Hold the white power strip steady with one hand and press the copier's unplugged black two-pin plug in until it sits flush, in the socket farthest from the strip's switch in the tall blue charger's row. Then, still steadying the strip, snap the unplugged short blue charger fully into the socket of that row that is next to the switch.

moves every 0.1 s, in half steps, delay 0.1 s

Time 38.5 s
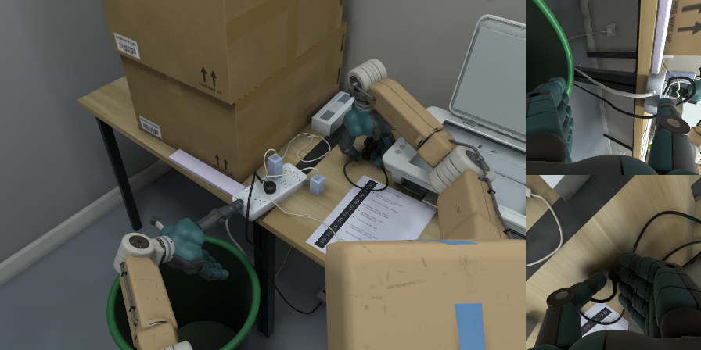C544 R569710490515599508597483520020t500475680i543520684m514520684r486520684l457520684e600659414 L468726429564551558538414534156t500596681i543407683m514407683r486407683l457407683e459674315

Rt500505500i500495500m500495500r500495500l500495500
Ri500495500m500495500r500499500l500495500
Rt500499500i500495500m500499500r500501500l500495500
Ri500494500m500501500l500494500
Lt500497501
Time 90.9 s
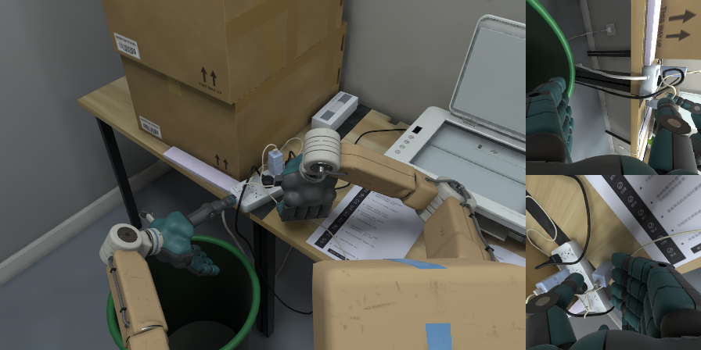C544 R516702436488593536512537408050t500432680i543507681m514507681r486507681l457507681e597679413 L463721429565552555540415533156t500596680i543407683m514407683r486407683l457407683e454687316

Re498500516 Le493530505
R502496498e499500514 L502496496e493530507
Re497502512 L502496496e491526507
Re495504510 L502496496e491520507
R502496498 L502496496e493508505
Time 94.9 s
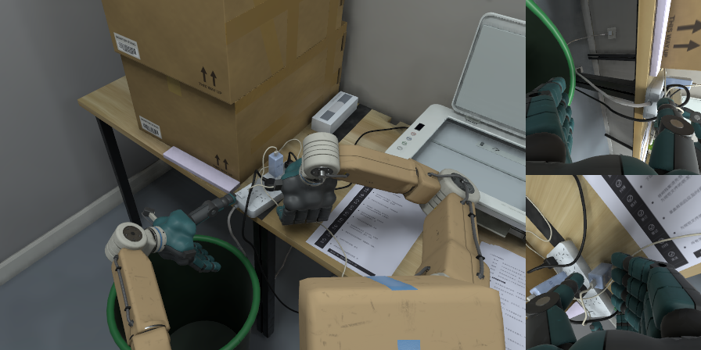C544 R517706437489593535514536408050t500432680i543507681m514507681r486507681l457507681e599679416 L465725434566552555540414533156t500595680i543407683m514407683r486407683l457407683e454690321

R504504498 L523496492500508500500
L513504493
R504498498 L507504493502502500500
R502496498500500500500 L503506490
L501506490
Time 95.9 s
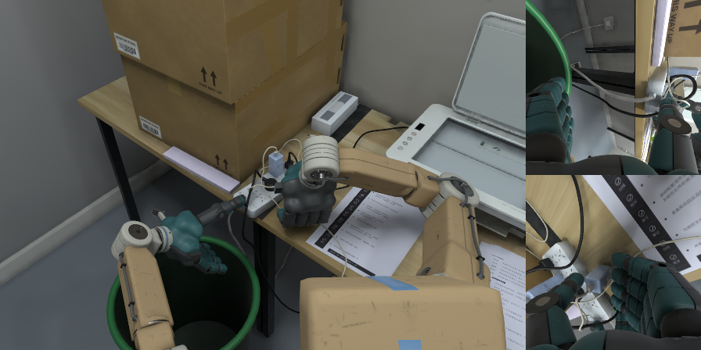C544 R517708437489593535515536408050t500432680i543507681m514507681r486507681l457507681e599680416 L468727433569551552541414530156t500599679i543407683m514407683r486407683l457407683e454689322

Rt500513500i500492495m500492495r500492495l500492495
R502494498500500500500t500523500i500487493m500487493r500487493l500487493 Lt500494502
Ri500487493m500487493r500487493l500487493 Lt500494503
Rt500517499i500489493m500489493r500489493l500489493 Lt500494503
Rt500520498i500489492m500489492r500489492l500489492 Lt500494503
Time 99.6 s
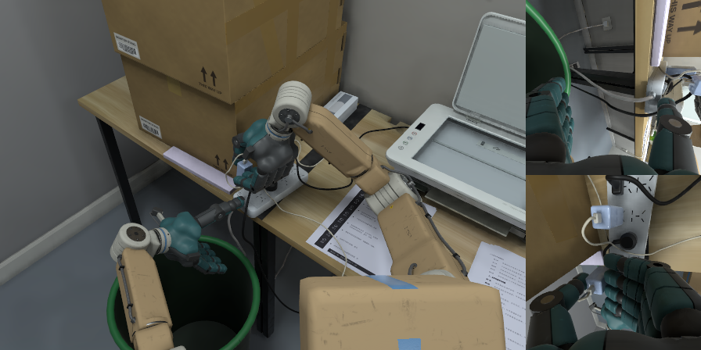C544 R488692448467593519561536429024t500445681i543495674m514495674r486495674l457495674e570684421 L468727433569549552540413529156t500596680i543407683m514407683r486407683l457407683e454690321

R506518501
R512514501500500496500
R518512504500500496500
R520510502500500496500 Lt500494503
R520506500500502496500 Lt500498501
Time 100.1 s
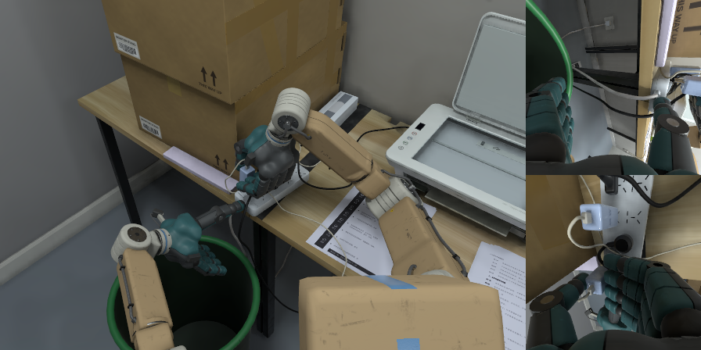C544 R491696449470594519562534430024t500445681i543495673m514495673r486495673l457495673e572685420 L468728433569551552541414530155t500588684i543407683m514407683r486407683l457407683e454690322

R514502499 Lt500502499
R510502499498500498500 Lt500507497
Lt500509496
hold
hold
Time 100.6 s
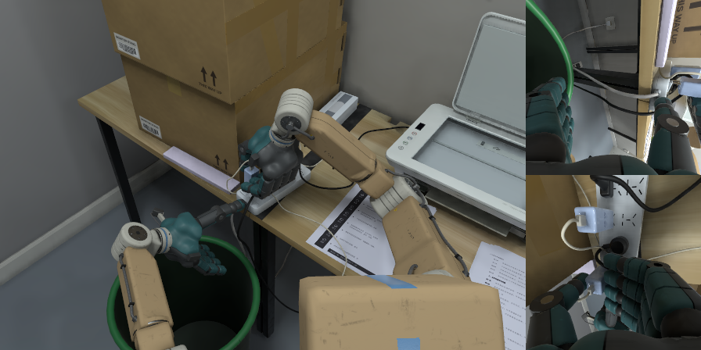C544 R493696449472594519563533430024t500445680i543495673m514495673r486495673l457495673e574685420 L468728433568552552542414530156t500594682i543407683m514407683r486407683l457407683e454689322

R502498498500502502500 L503482492
R500496496499502506500 L501470492
R501496494499502506500 L503468494
R501496494499502506500 L506474497
R500496496 L506484497
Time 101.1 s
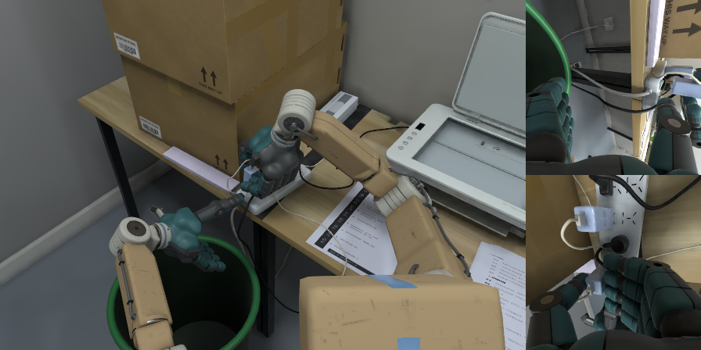C544 R492696449469593520561535429024t500445680i543495673m514495673r486495673l457494673e576684420 L468724434568552552542414531156t500596681i543407683m514407683r486407683l457407683e454689322

hold
hold
R502498496
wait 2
R502496496 L503492492
Re492508501 Le497496506
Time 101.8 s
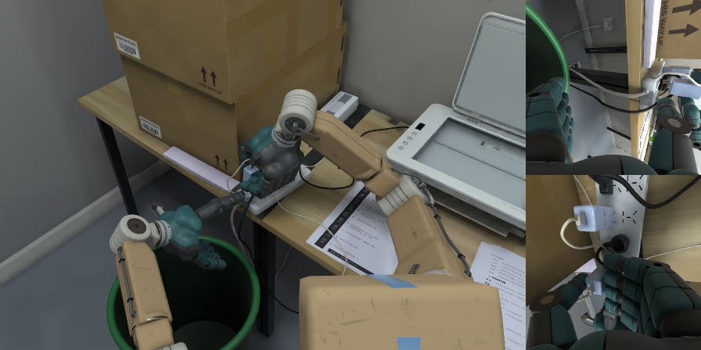C544 R492695449468593520560536429024t500445680i543494673m514495673r486495673l457494673e577684420 L468723434568552552542414530156t500596681i543407683m514407683r486407683l457407683e454688322

R502496496500502502500e493512505 Le495510506
Re491514509 Le493522505
R502494496500500500500e487514511 L503492494e493526507
Re485516512 Le491530509
Re485518512 Le491532511
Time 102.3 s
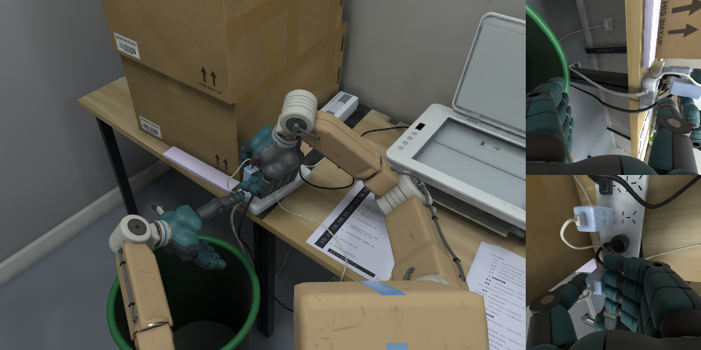C544 R492695449468593520560536429024t500445680i543494673m514495673r486495673l457494673e577685423 L468723434568552552542415531156t500596681i543407683m514407683r486407683l457407683e453698322

Re485518512 L502494496e491530511
R502496496e485520512 Le489528511
Re485520510 Le489524511
R502498496e485518508 L503498494e491520511
Re485518506 Le491512509
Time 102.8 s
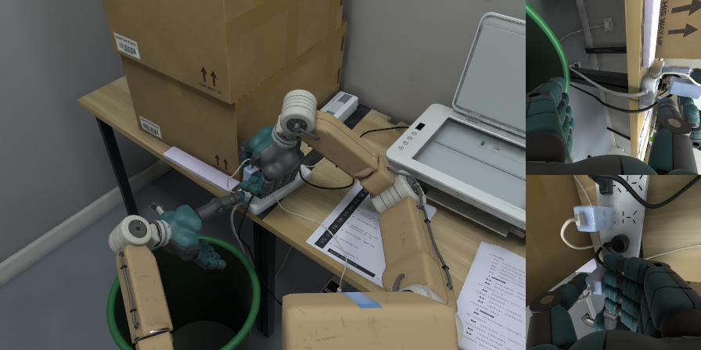C544 R492695449468592520560536429024t500445680i543494673m514495673r486495673l457494673e575688426 L468723434568552552542415531156t500596681i543407683m514407683r486407683l457407683e451709324

R502498496 L502498496
hold
hold
hold
L509500509502504498500
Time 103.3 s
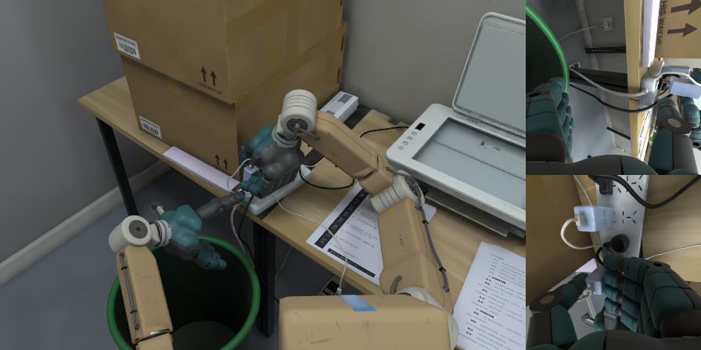C544 R492695449468592520560536429024t500445680i543494673m514495673r486495673l457494673e575688427 L468723434568552552542414530156t500596681i543407683m514407683r486407683l457407683e451711324

L518502522502508496500
L518504518502506496500
L510508505502504496500
L504514498
L503516494e499496506
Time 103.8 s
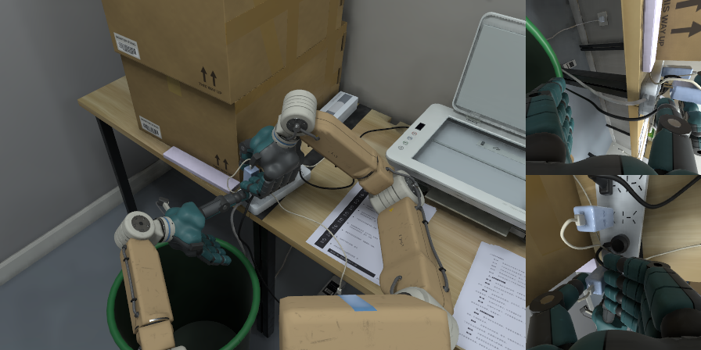C544 R492695449468592520560536429024t500445680i543494673m514495673r486495673l457494673e575688427 L471725438573548549540412527156t500596681i543407683m514407683r486407683l457407683e451703328

L505516492
L503516492
L503510494500500502500
Lt500495502
Lt500493504
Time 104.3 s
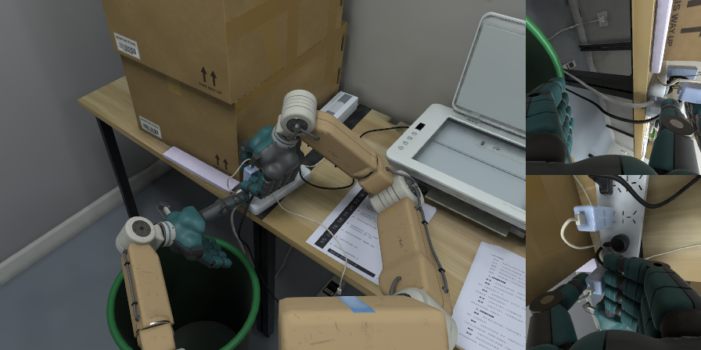C544 R492695449468592520560537429024t500445680i543494673m514495673r486495673l457494673e574688427 L471728439573547549540412526156t500602677i543407683m514407683r486407683l457407683e451705327

Lt500491504
L503504492t500490505
L505508492t500489505
L505512492t500488506
R504500498 Lt500487506
R506500501 Lt500485507
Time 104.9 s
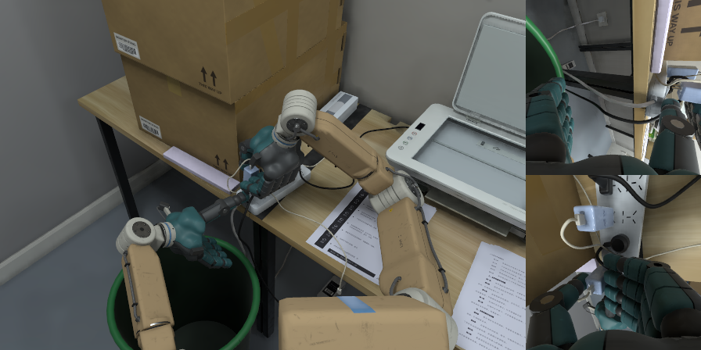C544 R492695449468592520560537429024t500445680i543494673m514495673r486495673l457494673e575689427 L471729439573547550539412525156t500603677i543407683m514407683r486407683l457407683e451706327

R506498503 Lt500484508
R506498505498500498500 Lt500483508
R508500505 L503510494t500482508
R508500505 Lt500481508
R506500505 Lt500480508
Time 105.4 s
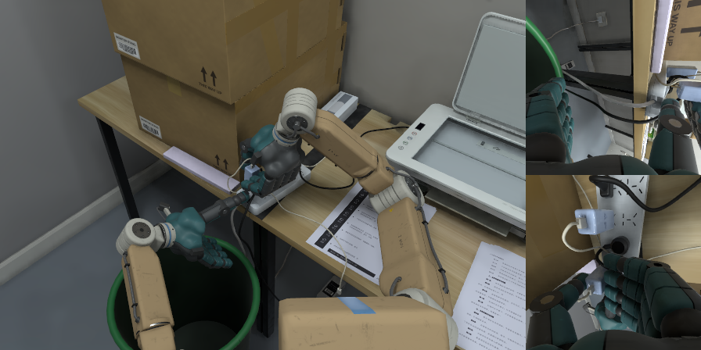C544 R493696450468593519561535429024t500445680i543495673m514495673r486495673l457494673e575688427 L471728439573546550539411525156t500601678i543407683m514407683r486407683l457407683e451705327

Lt500480508
Lt500480508
Lt500480508
Lt500479508
R506500503 Lt500479509
R508500505500502498500 Lt500478509
